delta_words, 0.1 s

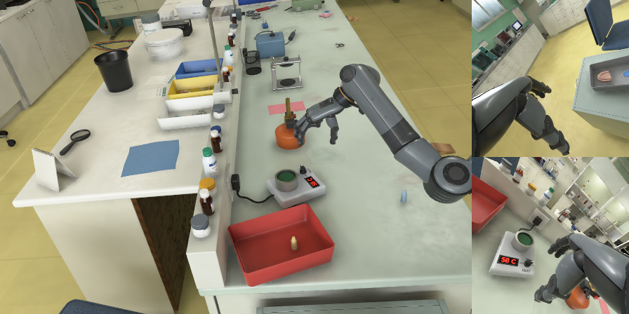R 151 656 1001, -13 99 6, -99 -14 8, 80, tips 17 -1 123, 28 93 125, 6 97 125, -13 40 67. L 437 533 258, 0 100 0, 74 0 67, 96, tips 17 13 122, 29 -106 123, 6 -107 125, -18 -107 121. Camera 792, -8 56 82, 99 14 0

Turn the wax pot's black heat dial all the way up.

R right 0 open 16t500488499i501510500m500510500r500500500 L right 0
